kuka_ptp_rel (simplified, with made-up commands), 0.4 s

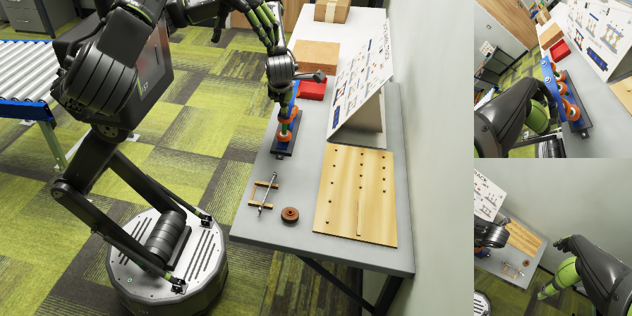R joints 126 37 -70 102 -87 109 -114, 405 -136 1281, 0 0 -100, 100 0 0, 96, tips 15 -12 123, 21 106 124, 4 106 125, -13 107 122, -28 104 102. L joints 109 13 -120 92 101 -102 168, 456 132 943, 0 0 -100, 12 -99 0, 7, tips 18 -31 107, 18 -62 108, 7 -44 74, -9 -40 66, -21 -39 60. Torso joints 403. Base. Camera 595 -816 1599, -22 71 -67, 96 27 -3

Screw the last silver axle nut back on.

R: PTP_REL {A1 0.13, A2 -0.09, A3 0.03, A4 -0.21, A5 0.05, A6 0.10, A7 -0.10}
L: PTP_REL {A1 5.02, A2 6.97, A3 -2.19, A4 19.03, A5 -21.08, A6 11.74, A7 -25.35}
L: GRIP(2.2)
L: SET_index({index_x -0.5, index_y 0.5, index_z -0.1})
SET_torso({t1 -1.2})
